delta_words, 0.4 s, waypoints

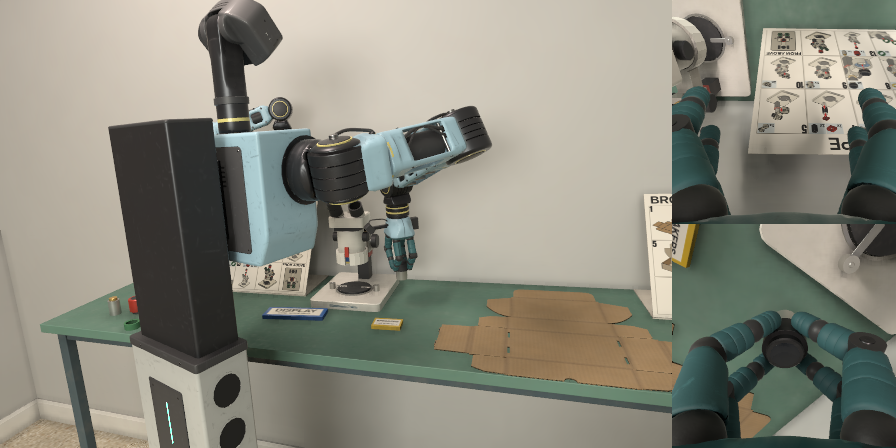R 146 369 1202, 3 100 7, -24 -6 97, 7, tips 20 -10 129, 19 14 130, -19 15 130, -19 -13 130. L -153 163 1385, 0 100 0, -94 0 34, 112, tips 18 66 131, 19 -66 131, -19 -66 132, -19 66 131. Base. Camera 1262, -1 20 98, 100 7 0

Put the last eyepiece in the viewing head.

R left 41 up 103 near 91 tipaway 13 cw 8 tipright 3 close 7t499512494i500478489m500478489r500523488 L near 1 tipaway 0t500500500i500500500m500500500r500501500 B500500500
